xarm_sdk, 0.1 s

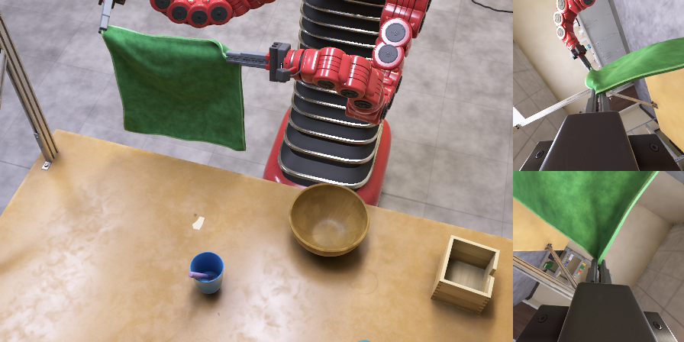R 517 -523 382, 96 25 -14, 2 44 90, 3. L 525 -194 382, -3 -99 -14, 35 12 -93, 3. Camera 1541 177 1409, -56 -17 -81, -29 96 0
right.set_servo_cartesian([517.5, -523.4, 381.8, 98.9, 24.6, 108.7])
right.set_gripper_position(28)
left.set_servo_cartesian([525.4, -194.4, 382.4, -98.7, 19.8, 175.4])
left.set_gripper_position(28)

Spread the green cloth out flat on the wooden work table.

right.set_servo_cartesian([517.8, -523.4, 382.0, 98.8, 24.7, 108.6])
right.set_gripper_position(1)
left.set_servo_cartesian([525.5, -194.2, 382.5, -98.7, 19.9, 175.4])
left.set_gripper_position(0)
